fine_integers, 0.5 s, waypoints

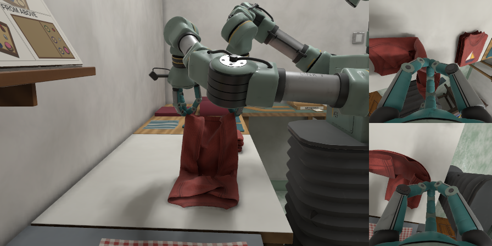R 387 -61 217, 1 -34 -94, -98 17 -8, 0, tips 0 -8 144, 4 1 146, -5 5 148. L 542 -65 216, 2 -34 -94, 49 -82 30, 0, tips 0 2 146, 7 -5 147, -9 -5 145. Base. Camera 420 891 368, 13 -97 -20, -99 -13 -2
38733,-6067,21692,18506,-22348,4101,0,0,-827,14423,382,84,14588,-512,463,14819,54217,-6465,21633,27068,7161,-1046,0,0,227,14611,651,-465,14750,-879,-547,14500,0,0,0

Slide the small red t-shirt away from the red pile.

38893,-10332,21678,18613,-22264,4099,2574,0,900,13403,-2224,-1301,12360,2471,-1390,12195,54393,-10725,21657,27049,7169,-1033,2616,0,-1929,13052,-2259,1251,12257,1578,911,12584,-141,3666,-31
